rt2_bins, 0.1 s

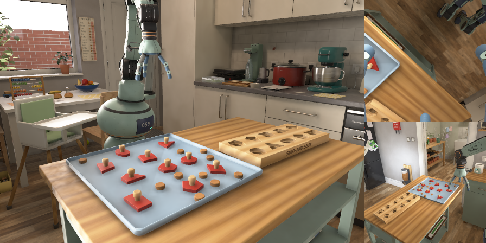R 276 -202 1122, 0 0 -100, 0 100 0, 142, tips 0 -82 147, 71 41 147, -71 41 147. Base. Camera 1012 -1073 1224, -53 81 -26, 84 55 0

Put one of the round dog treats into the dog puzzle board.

0 128 128 128 128 128 128 0 128 128 128 128 128 128 128 128 128 141 123 124
